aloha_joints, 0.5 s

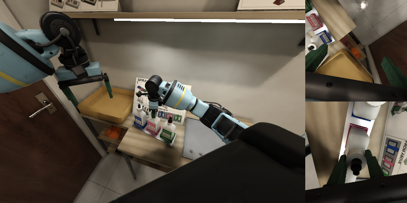R joints 68 29 -51 90 60 -109 160, 505 -198 179, 0 0 -100, 91 -41 0, 36. L joints 108 16 -72 84 -84 111 -110, 467 61 405, 0 0 -100, 0 100 0, 110. Torso joints 505. Base. Camera 109 -32 640, 71 -28 -65, -37 -93 0
[1.891, 0.287, -1.255, 1.462, -1.474, 1.932, -1.928, 1.00, 1.187, 0.504, -0.891, 1.568, 1.045, -1.902, 2.800, 0.33, 0.505, 0.000, 0.000, 0.000]

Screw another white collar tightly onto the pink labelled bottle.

[1.890, 0.287, -1.255, 1.461, -1.474, 1.932, -1.928, 1.00, 1.188, 0.499, -0.888, 1.563, 1.044, -1.908, 2.814, 0.47, 0.505, 0.000, 0.000, 0.000]
